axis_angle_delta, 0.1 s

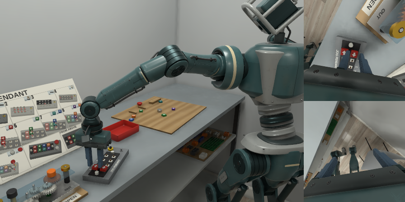R 358 -212 205, 0 0 -100, 0 -100 0, 110. L -122 748 53, 0 0 -100, 42 91 0, 29. Base. Camera -919 695 549, 93 -17 -33, -18 -98 0

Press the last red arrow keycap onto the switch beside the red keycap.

right position: 0.0 0.0 0.0
left position: 0.0 0.0 0.0; gripper: 3.5
base: 0.0 0.0 0.0
